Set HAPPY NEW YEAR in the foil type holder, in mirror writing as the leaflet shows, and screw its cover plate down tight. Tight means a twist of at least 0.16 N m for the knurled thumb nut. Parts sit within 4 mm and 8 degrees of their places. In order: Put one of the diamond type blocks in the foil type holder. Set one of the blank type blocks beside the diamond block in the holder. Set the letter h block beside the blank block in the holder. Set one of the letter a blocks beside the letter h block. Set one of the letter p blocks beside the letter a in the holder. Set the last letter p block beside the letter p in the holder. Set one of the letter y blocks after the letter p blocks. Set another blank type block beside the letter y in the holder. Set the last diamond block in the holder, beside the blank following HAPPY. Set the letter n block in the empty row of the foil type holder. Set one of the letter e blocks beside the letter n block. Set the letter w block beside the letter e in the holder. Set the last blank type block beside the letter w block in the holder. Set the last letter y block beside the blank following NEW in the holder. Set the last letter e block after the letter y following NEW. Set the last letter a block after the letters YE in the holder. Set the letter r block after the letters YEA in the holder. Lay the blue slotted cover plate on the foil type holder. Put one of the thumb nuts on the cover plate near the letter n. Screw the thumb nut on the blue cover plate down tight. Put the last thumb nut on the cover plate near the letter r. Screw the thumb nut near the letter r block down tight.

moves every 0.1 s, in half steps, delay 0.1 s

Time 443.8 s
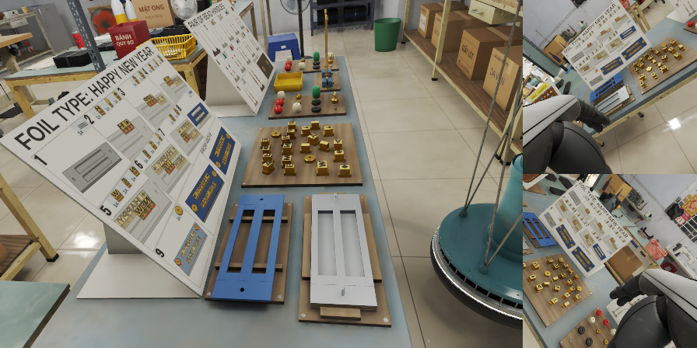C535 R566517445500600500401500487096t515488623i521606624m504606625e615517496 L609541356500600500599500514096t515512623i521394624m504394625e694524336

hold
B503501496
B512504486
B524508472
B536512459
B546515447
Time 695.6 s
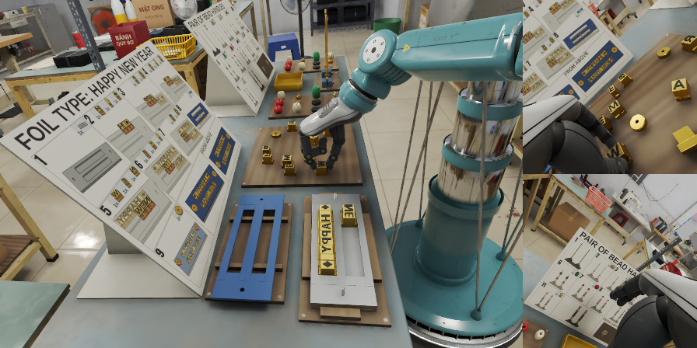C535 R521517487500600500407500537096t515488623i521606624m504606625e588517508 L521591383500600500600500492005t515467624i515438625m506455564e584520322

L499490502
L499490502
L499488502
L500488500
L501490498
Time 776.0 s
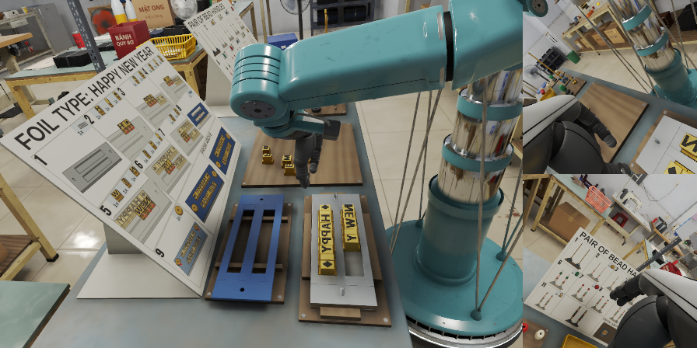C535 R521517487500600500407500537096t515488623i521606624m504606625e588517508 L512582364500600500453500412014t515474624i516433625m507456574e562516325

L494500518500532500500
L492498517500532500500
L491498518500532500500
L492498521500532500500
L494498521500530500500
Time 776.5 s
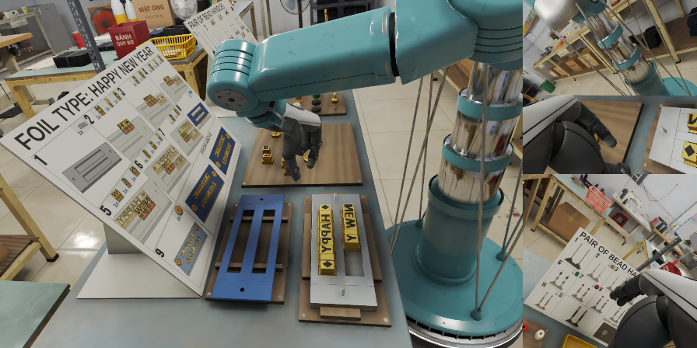C535 R521517487500600500407500537096t515488623i521606624m504606625e588517508 L510582369500600500429500429014t515474624i516433625m507456574e554516331

L496498519500530500500
L492500517500532500500
L492500517500532500500
L494500518498532499500
L494500518498532499500
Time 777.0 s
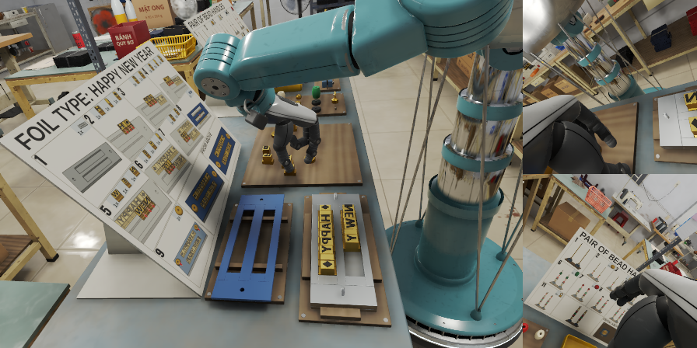C535 R521517487500600500407500537096t515488623i521606624m504606625e588517508 L509582374500600500413500450014t515474624i516433625m507456574e548516337

L493500520500532500500
L491502518500532500500
L491502518500532500500e475490526
L493500520500532500500e475488524
L494500518500532500500e474486521
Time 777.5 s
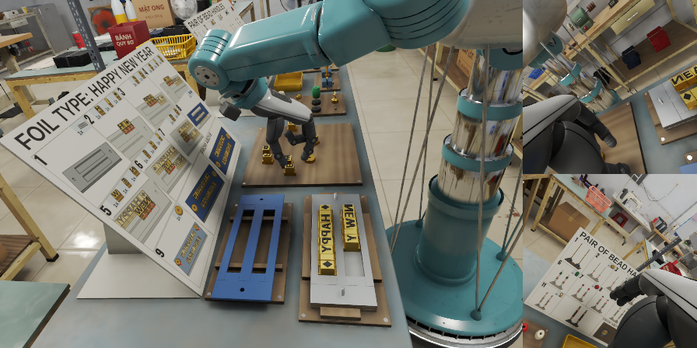C535 R521517487500600500407500537096t515488623i521606624m504606625e588517508 L507582379501600500402501481014t515474624i516433625m507456574e540514346

L494500518500532500500e478488523
L492500517500532500500e479488524
L494502518500530500500e479488524
L494504515500526500500e483488522
L495506514500520500500
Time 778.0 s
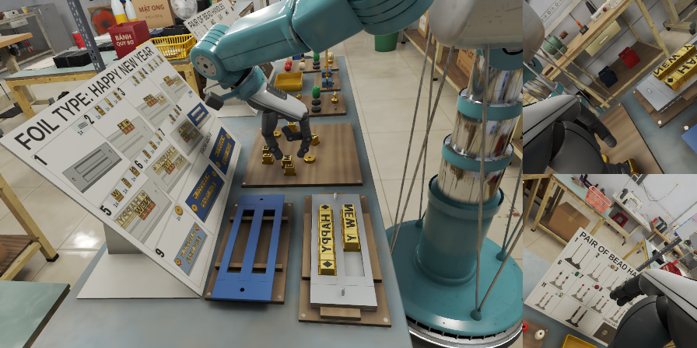C535 R521517487500600500407500537096t515488623i521606624m504606625e588517508 L505583384501600500400501509014t515474624i516433625m507456574e534511352

L496514509500512500500
L498518503500506500500
L499520502
L500514500
L500506500
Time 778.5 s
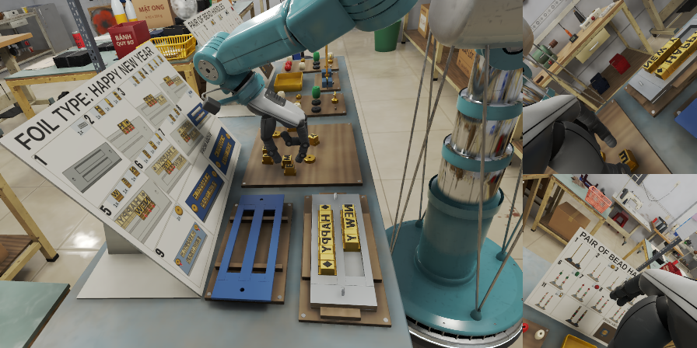C535 R521517487500600500407500537096t515488623i521606624m504606625e588517508 L505587385501600500401501515014t515474624i516433625m507456574e533511357

L500502500
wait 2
L500502500
L501506498500502500500
L503510500
L503512500
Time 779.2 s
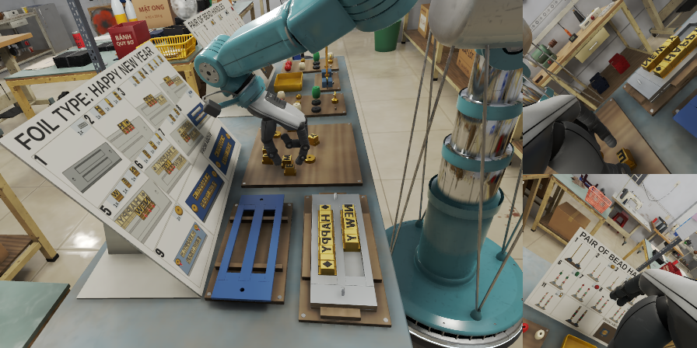C535 R521517487500600500407500537096t515488623i521606624m504606625e588517508 L505588385501600500401501516014t515474624i516433625m507456574e533512358

L503514500
L502514497
L501510498
L500508497
hold
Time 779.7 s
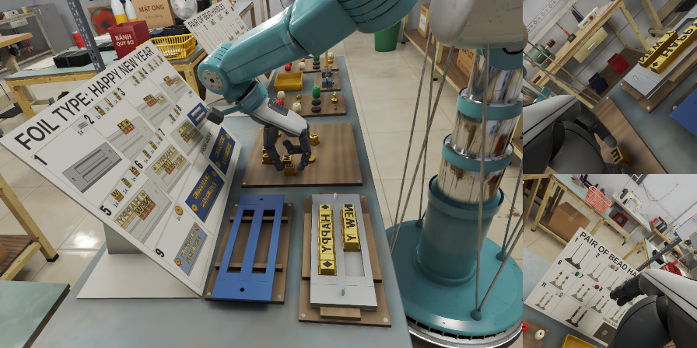C535 R521517487500600500407500537096t515488623i521606624m504606625e588517508 L506591385501600500401501516014t515474624i516433625m507456574e534512359

hold
L499500502
Lt500494500i500504500
hold
Li500504500
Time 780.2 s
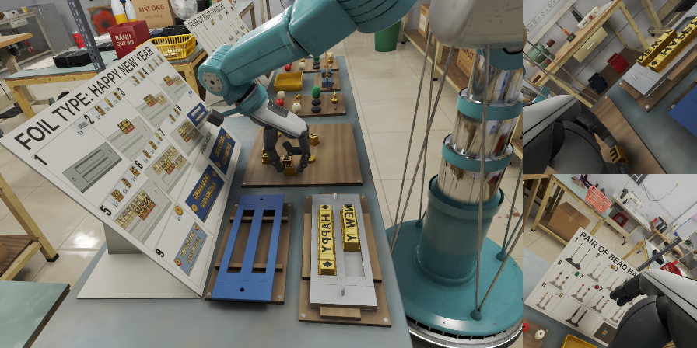C535 R521517487500600500407500537096t515488623i521606624m504606625e588517508 L505592384501600500401501516009t515470625i516436625m507456574e534512359

Lt500495500i500504500
Lt500495500i500504500
Lt500498499i500501499
Lt501495498i501505498m500500498
Lt501494498i501506498m500500497
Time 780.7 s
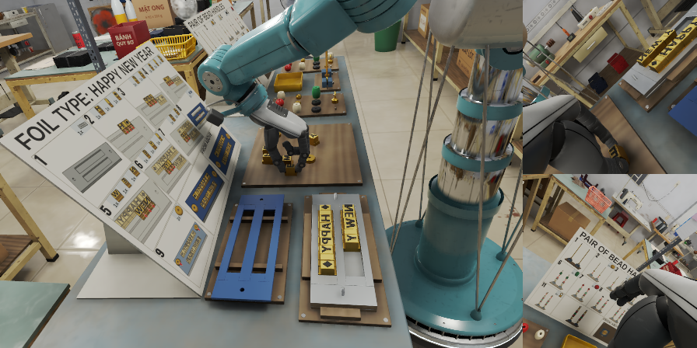C535 R521517487500600500407500537096t515488623i521606624m504606625e588517508 L505592384501600500401501516006t515467624i516437625m507456574e534512359

Lt500494498m500500497
Lm500500497
Lm500500497
Lm500500497
hold
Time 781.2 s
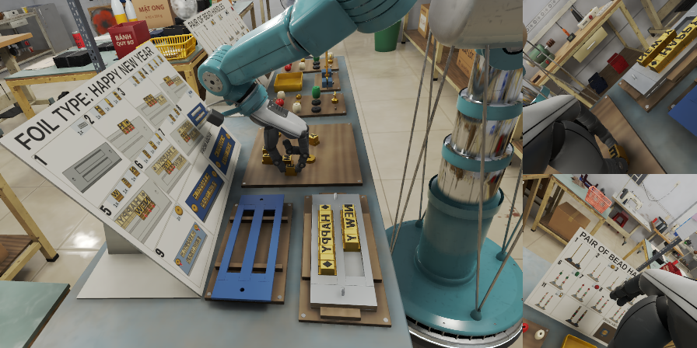C535 R521517487500600500407500537096t515488623i521606624m504606625e588517508 L505592384501600500401501516005t515467624i516438625m507456569e534512359

Lm500500497
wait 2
L500498500m500499498
L500496500
L500494500
L500494500
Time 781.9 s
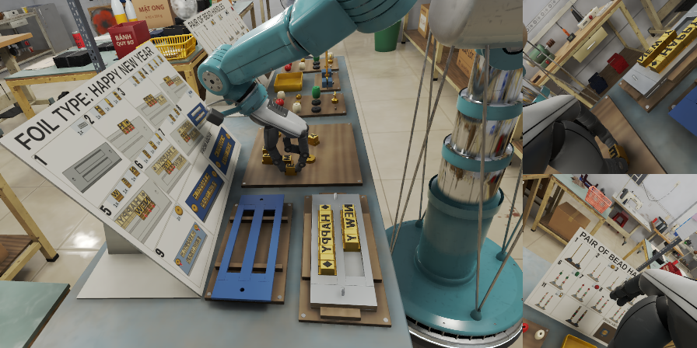C535 R521517487500600500407500537096t515488623i521606624m504606625e588517508 L505591384501600500401501516006t515467624i516438625m507455564e534512359

L501492498
L501490498
L500490500
L500490500500502500500
L500490500
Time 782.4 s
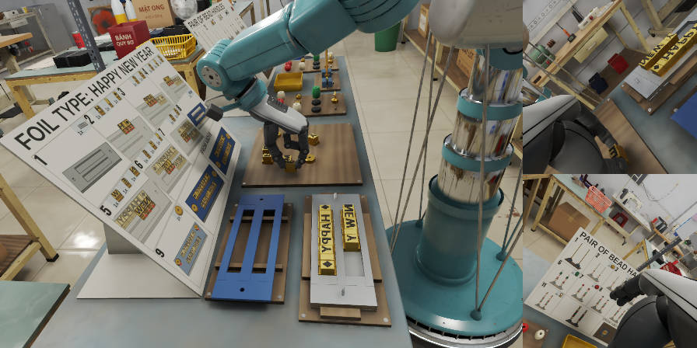C535 R521517487500600500407500537096t515488623i521606624m504606625e588517508 L505589384501600500401501516006t515467624i516438625m507455564e534512357

L500490503
L499490502
L500490500500498500500
L501488498500496500500
L502490497500494500500
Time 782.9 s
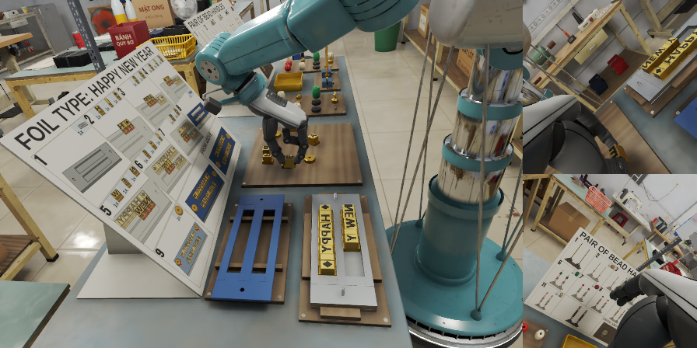C535 R521517487500600500407500537096t515488623i521606624m504606625e588517508 L505586385500600500401500516006t515467624i516438625m507455564e533511356

L505494494500492500500
L506496495500488500500
L506498495500486500500
L506498495500486500500
L508500493500486500500
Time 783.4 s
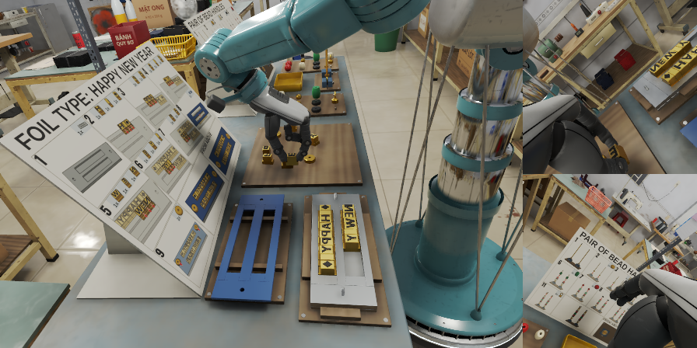C535 R521517487500600500407500537096t515488623i521606624m504606625e588517508 L507585383500600500400500506006t515467624i516438625m507455564e535511351

L506500492500486500500
L506500492500488500500
L506498495500488500500
L506500495500486500500
L505500494501486498500
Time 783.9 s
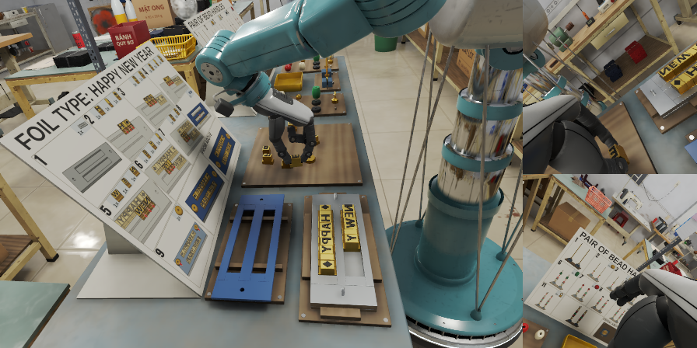C535 R521517487500600500407500537096t515488623i521606624m504606625e588517508 L508585382500600499400500494006t515467624i516438625m507455564e537512347

L503500492501486498500
L505500494500486500500
L506500495500486500500
L508498493500486500500
L506500492500486500500
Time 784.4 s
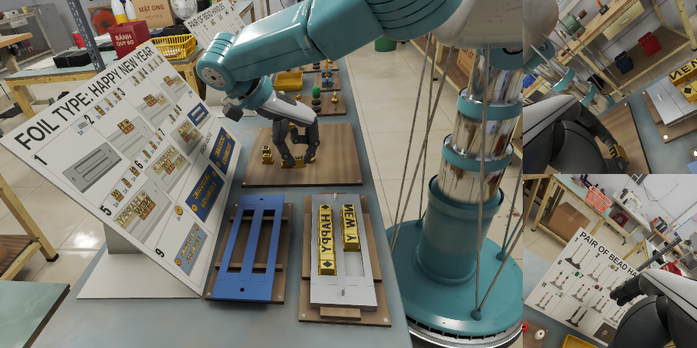C535 R521517487500600500407500537096t515488623i521606624m504606625e588517508 L510585380501600500402501482006t515467624i516438625m507455564e539512344

L505500494500488500500
L506500492500488500500
L506500492500486500500t501495499
L506500492500486500500
L506498492500486500500
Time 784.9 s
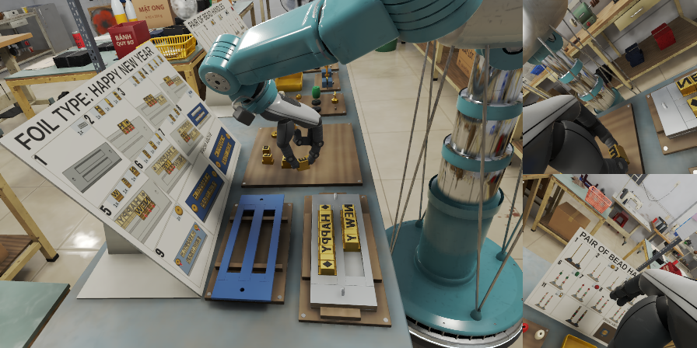C535 R521517487500600500407500537096t515488623i521606624m504606625e588517508 L511585378500600500405500470006t515467624i516438625m507455564e541512340

L506498492500486500500
L506500492502486501500
L508500493500486500500
L505500494500486500500
L506500492500488500500
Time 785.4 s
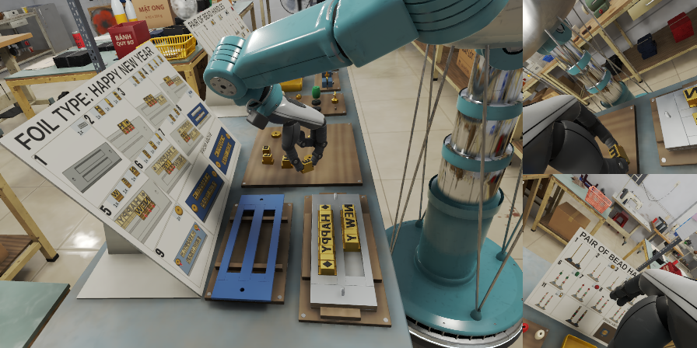C535 R521517487500600500407500537096t515488623i521606624m504606625e588517508 L513584376500600500409500458006t515467624i516438625m507455564e544511335

L506500492500488500500
L506500492500486500500
L506500492500486500500
L505500494500486500500
L503500492500486500500
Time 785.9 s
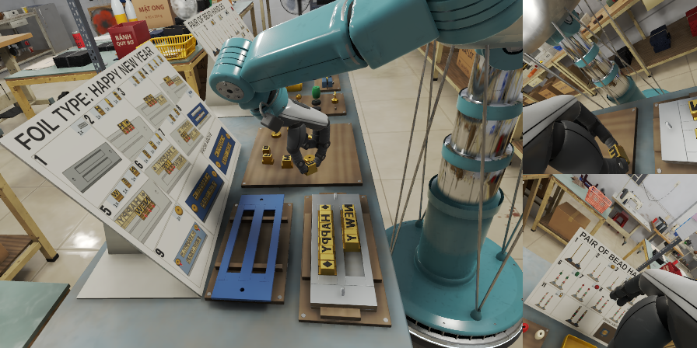C535 R521517487500600500407500537096t515488623i521606624m504606625e588517508 L515585374500600500416500446006t515467624i516438625m507455564e548511330

L503500492502486501500
L506502492501486498500e516504489
L506500492500486500500
L505500494500488500500
L505500494500490500500
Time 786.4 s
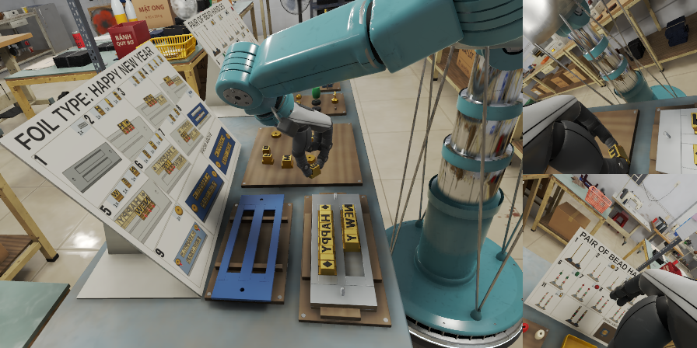C535 R521517487500600500407500537096t515488623i521606624m504606625e588517508 L516585372500600500424500436006t515467624i516438625m507455564e551511327

L504500495500492500500
L502500497
L501500498500498500500
hold
hold
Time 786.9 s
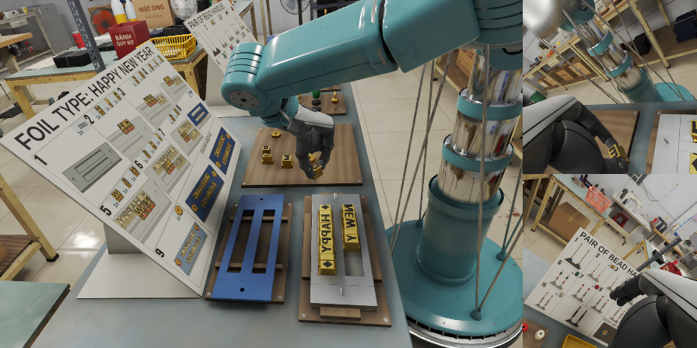C535 R521517487500600500407500537096t515488623i521606624m504606625e588517508 L516585371500600500427500432006t515467624i516438625m507455564e552510325

L500500500500498500500
L500500497500496500500
L501500496500494500500
L502500494500492500500
L502500494500490500500
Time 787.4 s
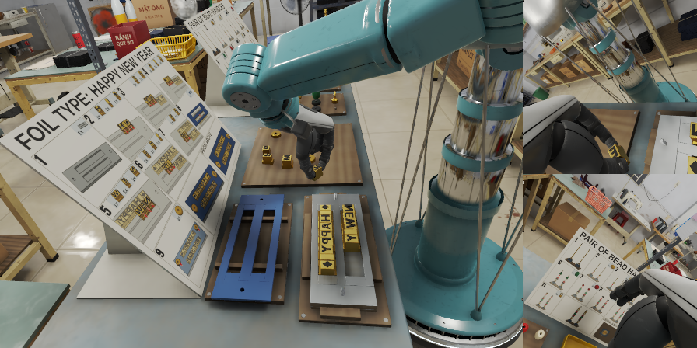C535 R521517487500600500407500537096t515488623i521606624m504606625e588517508 L517585370500600500430500429006t515467624i516438625m507455564e553510324

L503498492500488500500
L503498492500486500500
L506500492500486500500
L505500494500486500500
L506500492500486500500
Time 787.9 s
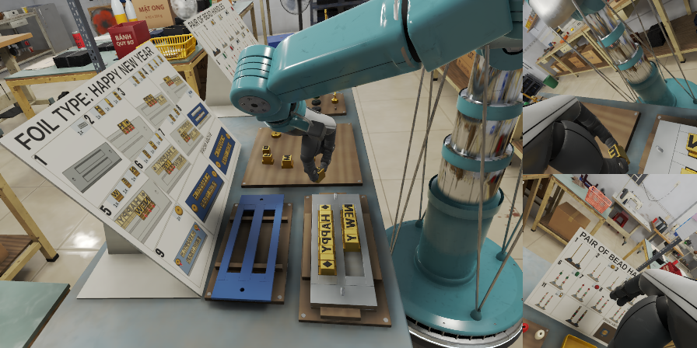C535 R521517487500600500407500537096t515488623i521606624m504606625e588517508 L518585368500600500439500421006t515467624i516438625m507455564e556508321

L504500491500486500500
L502500491502488501500
L502498491500488500500
L503498492500486500500
L503500492500486500500
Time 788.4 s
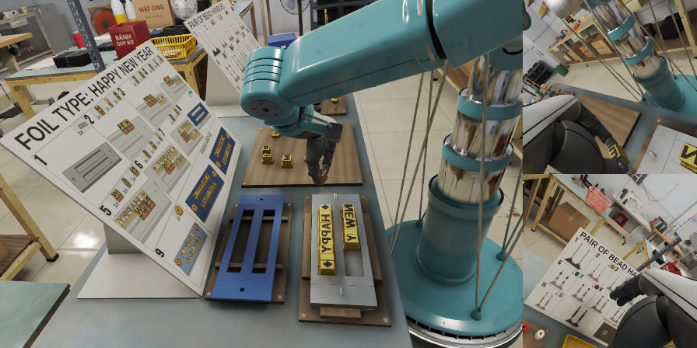C535 R521517487500600500407500537096t515488623i521606624m504606625e588517508 L518584366500600500449500414006t515467624i516438625m507455564e559506317

L503500492500486500500
L503500492500486500500
L503502492500486500500
L503500490500486500500
L504500491500486500500
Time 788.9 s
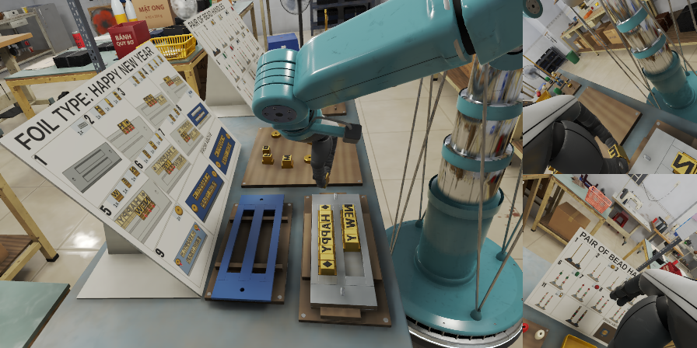C535 R521517487500600500407500537096t515488623i521606624m504606625e588517508 L519585364500600500460500408006t515467624i516438625m507455564e562505315

L503500492502488501500
L505500494500488500500
L504500491500486500500
L502500491500486500500
L503500492500486500500
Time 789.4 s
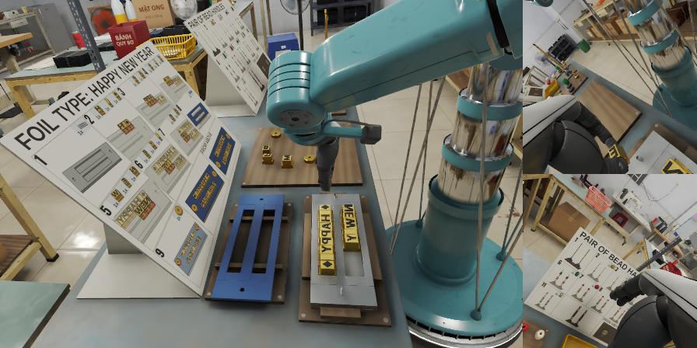C535 R521517487500600500407500537096t515488623i521606624m504606625e588517508 L520585361500600500473500404006t515467624i516438625m507455564e565502311

L503500492500486500500
L502500491500486500500
L503500490500486500500
L503500490500488500500
L503500492500488500500
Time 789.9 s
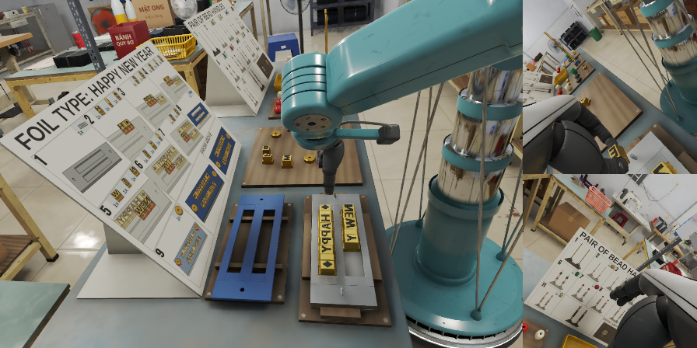C535 R521517487500600500407500537096t515488623i521606624m504606625e588517508 L521585359500600500485500401006t515467624i516438625m507455564e568500309

L502500494500486500500
L502500491500486500500
L503500490500486500500e516498495
L502500491500486500500e516498495
L503500492500486500500
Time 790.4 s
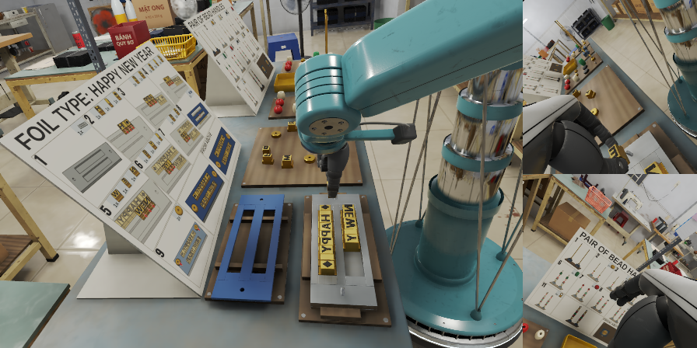C535 R521517487500600500407500537096t515488623i521606624m504606625e588517508 L521585356500600500498500400006t515467624i516438625m507455564e572499307

L503500492500488500500
L502500491500486500500
L503500490500486500500
L503500490500486500500
L500498493502486501500
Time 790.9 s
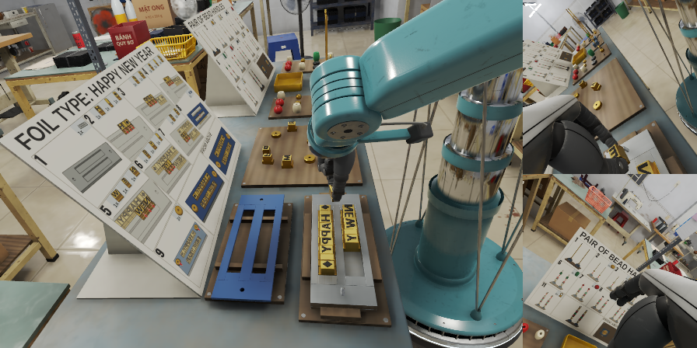C535 R521517487500600500407500537096t515488623i521606624m504606625e588517508 L522585354500600500509500400006t515467624i516438625m507455564e574497306

L500498493500488500500
L502500491500486500500
L502500491500486500500
L503502490500486500500
L503500490500488500500
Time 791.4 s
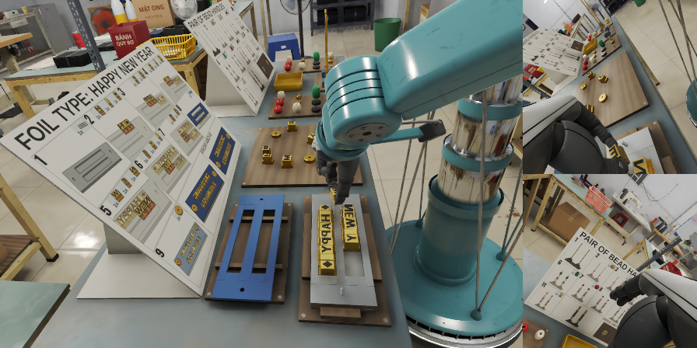C535 R521517487500600500407500537096t515488623i521606624m504606625e588517508 L522585352500600500523500403006t515467624i516438625m507455564e577495304

L502500491500486500500
L500500490500486500500
L501500488500488500500
L502500491500488500500
L502500494500490500500
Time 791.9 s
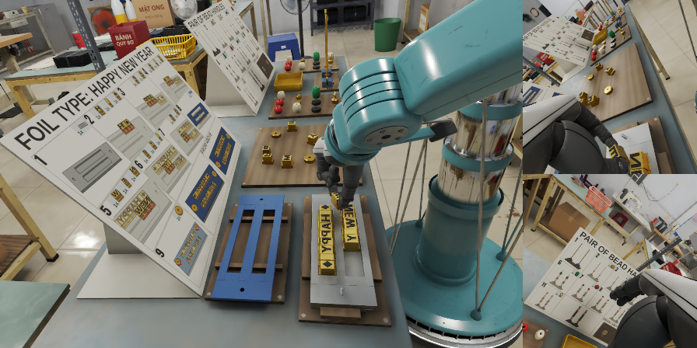C535 R521517487500600500407500537096t515488623i521606624m504606625e588517508 L523585349500600501535500406006t515467624i516438625m507455564e579493303

L501500496500494500500
L501500496500496500500
hold
hold
hold
L502498501500498500500
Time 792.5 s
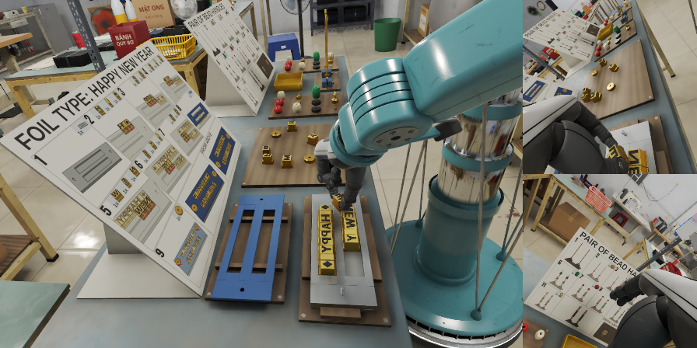C535 R521517487500600500407500537096t515488623i521606624m504606625e588517508 L523585348500600501538500407006t515467624i516438625m507455564e580493302

L500498500500496500500
L501500498500494500500
L502500494500492500500
L502500491500490500500
L502500491500488500500
